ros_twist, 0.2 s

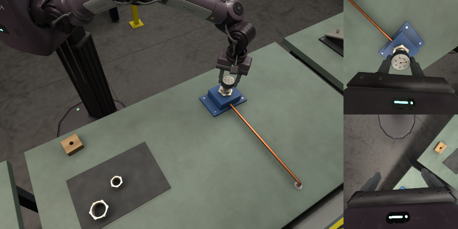R 375 24 1197, 0 0 -100, 0 100 0, 110. L -45 779 966, 0 0 -100, 1 -100 0, 48. Base. Camera 598 790 1642, -52 -20 -83, -35 94 0

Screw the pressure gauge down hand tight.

right_twist: {linear: {x: 0.000, y: 0.000, z: 0.000}, angular: {x: 0.00, y: 0.00, z: 0.00}}
right_gripper: {position: 0.110}
left_twist: {linear: {x: 0.000, y: 0.000, z: 0.000}, angular: {x: 0.02, y: 0.00, z: -0.01}}
left_gripper: {position: 0.058}
cmd_vel: {linear: {x: 0.000, y: 0.000}, angular: {z: 0.00}}
